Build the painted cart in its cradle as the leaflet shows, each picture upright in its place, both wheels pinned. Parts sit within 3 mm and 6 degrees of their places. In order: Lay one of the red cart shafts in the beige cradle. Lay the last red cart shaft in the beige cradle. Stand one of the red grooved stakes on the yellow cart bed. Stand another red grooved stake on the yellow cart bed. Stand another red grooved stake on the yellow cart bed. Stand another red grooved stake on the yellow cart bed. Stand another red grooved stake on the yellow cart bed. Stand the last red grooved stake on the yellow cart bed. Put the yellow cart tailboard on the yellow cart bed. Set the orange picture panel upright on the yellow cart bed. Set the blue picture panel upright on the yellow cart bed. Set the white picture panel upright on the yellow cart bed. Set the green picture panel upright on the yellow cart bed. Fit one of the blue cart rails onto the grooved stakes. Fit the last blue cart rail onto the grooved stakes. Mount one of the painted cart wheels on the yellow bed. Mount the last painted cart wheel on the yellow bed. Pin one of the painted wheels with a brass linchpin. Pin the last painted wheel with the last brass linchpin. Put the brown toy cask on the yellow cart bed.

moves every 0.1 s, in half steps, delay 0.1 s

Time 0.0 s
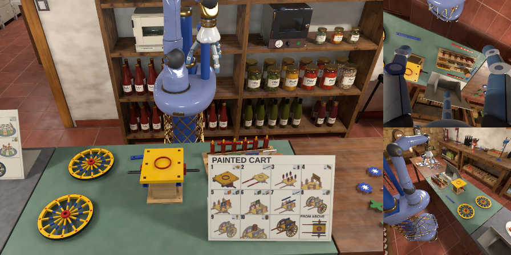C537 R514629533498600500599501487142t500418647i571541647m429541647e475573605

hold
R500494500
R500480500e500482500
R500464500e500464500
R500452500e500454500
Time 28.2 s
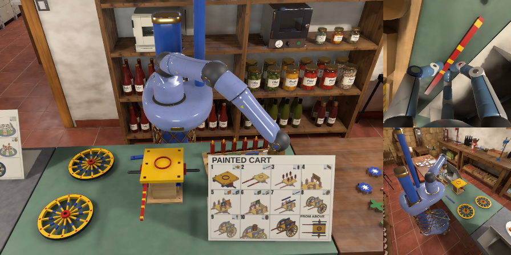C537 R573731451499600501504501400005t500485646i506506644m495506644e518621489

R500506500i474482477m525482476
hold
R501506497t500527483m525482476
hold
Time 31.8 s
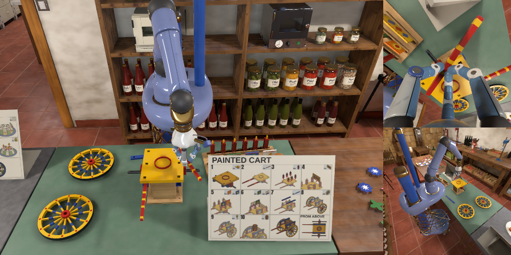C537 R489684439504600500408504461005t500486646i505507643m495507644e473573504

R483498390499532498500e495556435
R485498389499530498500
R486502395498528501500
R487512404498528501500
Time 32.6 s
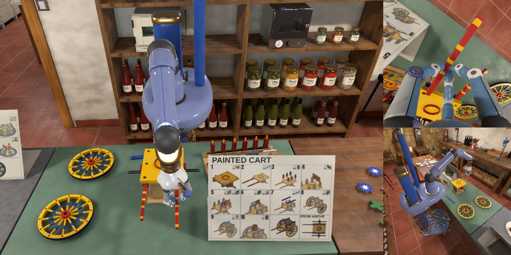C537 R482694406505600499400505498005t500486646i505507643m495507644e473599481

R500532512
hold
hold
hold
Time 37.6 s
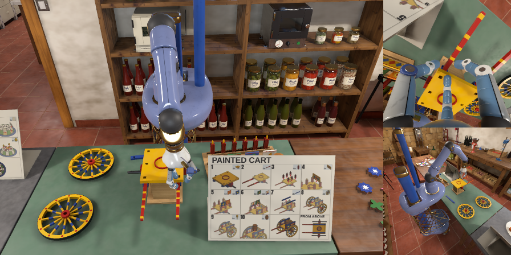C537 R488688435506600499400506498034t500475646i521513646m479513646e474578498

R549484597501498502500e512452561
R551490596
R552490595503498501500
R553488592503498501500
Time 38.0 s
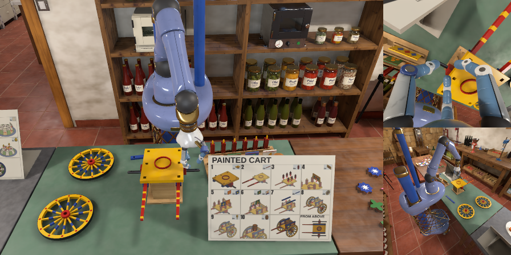C537 R498686452506600499400506497034t500475646i521513646m478513646e478569511

R559488590501498502500
R565492589501496502500
R571496587
R576502584503498501500
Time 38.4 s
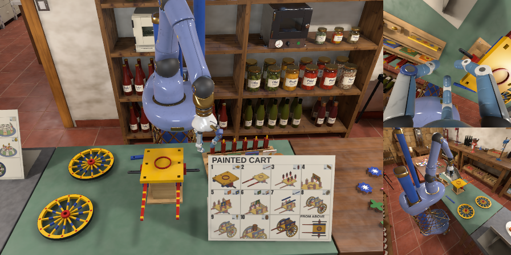C537 R514684473504600499400504495034t500475646i521513646m478513646e482564522

R579506580503498501500
R579510578
R580512575501498502500
R583512573501496502500
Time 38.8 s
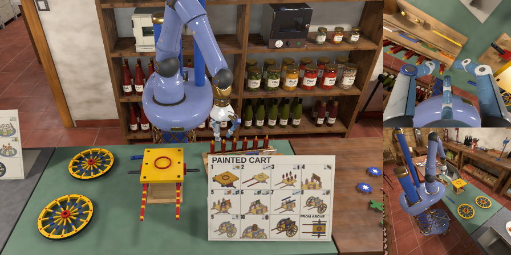C537 R532686489503600500400503493034t500475646i521513646m478513646e489564527

R586514566
R588518558502498499500
R590524552502498499500
R591528551500498500500
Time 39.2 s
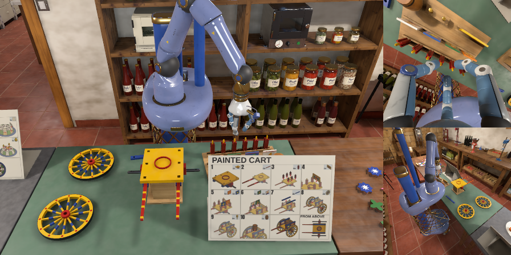C537 R551691501502600500400502491034t500475646i521513646m478513646e501568527

R593530550500496500500
R598530547
R599530542500498500500e567546498
R593534539500498500500e567548501
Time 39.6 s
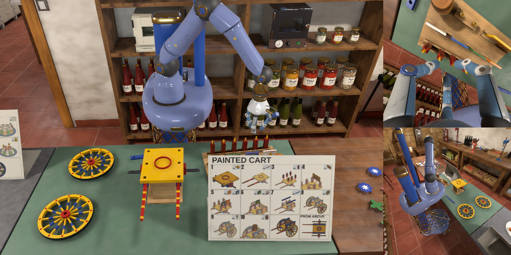C537 R570696509501600500401501490034t500475646i521513646m478513646e516576527

R572540533e560544512
R538546523e548534520
R512538511e528522515
R499520503e511508507
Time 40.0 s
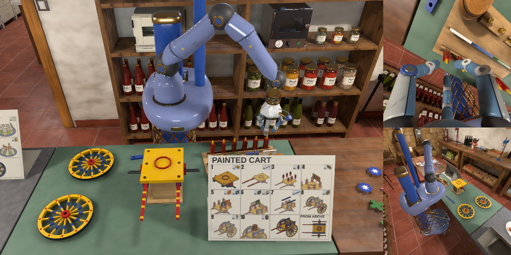C537 R580705514501600501401501489034t500475646i521513646m478513646e526584530

hold
hold
hold
hold
R502518496500498500500
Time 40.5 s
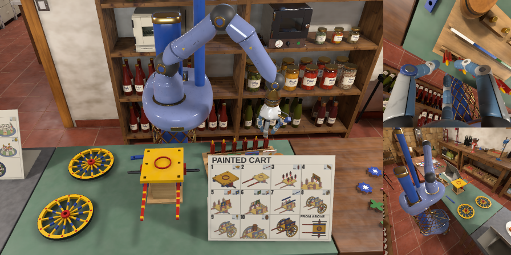C537 R580706514502600500401502489034t500475646i521513646m478513646e526584530

R501538494
R501542494
R500536496
R499526498e515516505
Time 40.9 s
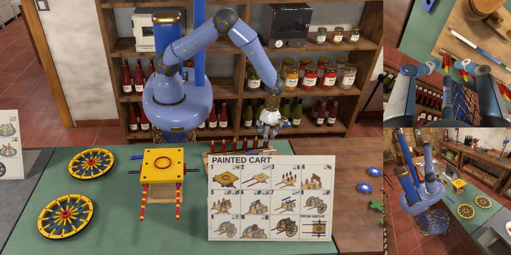C537 R580713513501600501401501488034t500475646i521513646m478513646e530589528

R500518500e512510511
R500508500
R500502500
hold
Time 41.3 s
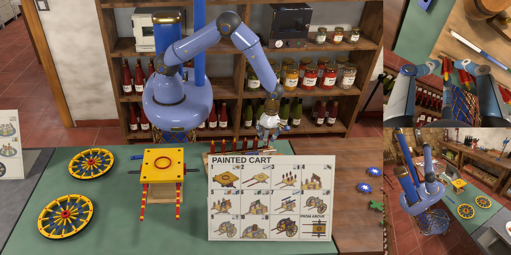C537 R580716513501600500401501488034t500475646i521513646m478513646e532590529

hold
Rt500505500i496497500m504498500
hold
Rt500505500m504498500
Rt500505500i496497500m504497500
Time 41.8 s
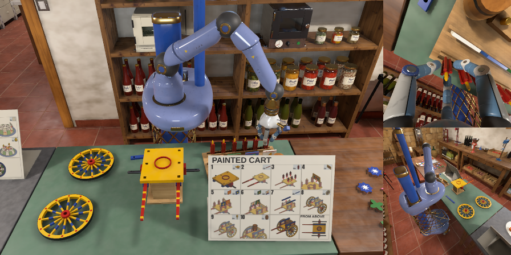C537 R580716513501600500401502488026t500479647i518510647m481511646e532590529

Rt500505500i496498500m504497500
Rt500505500i496498500
Rt500505500i495498500m502499500
Rt500501499i497499499m503499499
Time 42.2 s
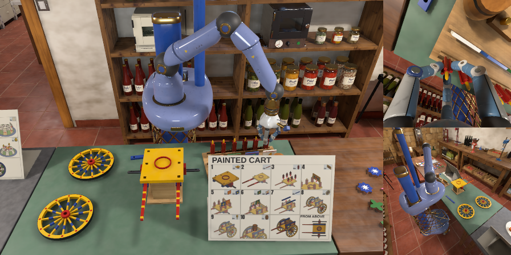C537 R580716513501600500401502488019t500484647i515509647m484509647e532590529

Rt500504497i493496496m507496496
Rt500506496i490494494m512493494
Rt500507497i489494494m513493494
Rm512495495
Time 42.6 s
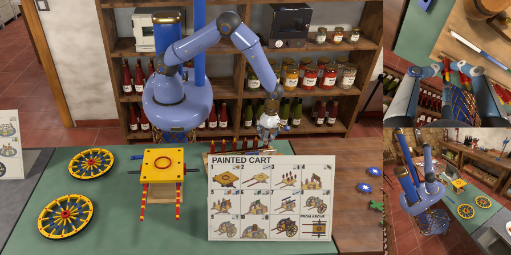C537 R580716513501600500401501488014t500487645i514506646m485507646e532590529

Rm510497495
Rt500503499i489497495m510497496
R498490501
R498474501
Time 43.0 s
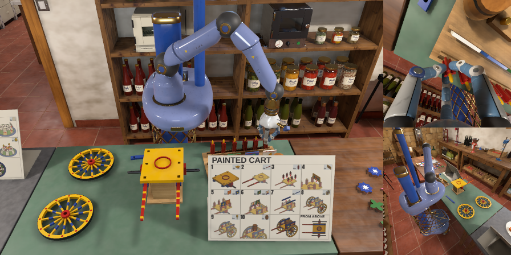C537 R580716513501600500401501488010t500490644i514505646m486505645e532590530

R500460500
R499456498m511497495
R499464498
R500482500
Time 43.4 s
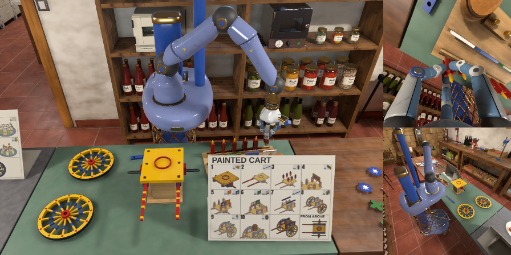C537 R580707512502600500401502488010t500490644i514505646m486505646e528585531

Rm511498495
hold
hold
R482490478
